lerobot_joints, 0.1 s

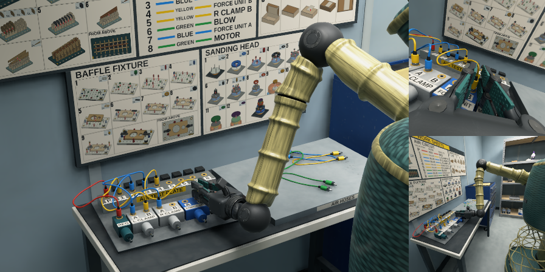R joints 113 4 29 117 9 92 152, 787 -7 84, 100 1 -5, 1 -100 0, 12. Torso joints 535. Base. Camera -415 922 931, 72 -57 -41, -63 -78 -2
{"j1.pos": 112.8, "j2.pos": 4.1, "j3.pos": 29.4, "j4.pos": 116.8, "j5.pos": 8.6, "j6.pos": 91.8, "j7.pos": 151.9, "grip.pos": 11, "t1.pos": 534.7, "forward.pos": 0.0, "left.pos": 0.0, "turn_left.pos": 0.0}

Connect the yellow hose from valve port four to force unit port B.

{"j1.pos": 113.4, "j2.pos": 4.4, "j3.pos": 29.7, "j4.pos": 117.2, "j5.pos": 9.1, "j6.pos": 90.9, "j7.pos": 151.6, "grip.pos": 0, "t1.pos": 534.3, "forward.pos": 0.1, "left.pos": 0.0, "turn_left.pos": 0.0}
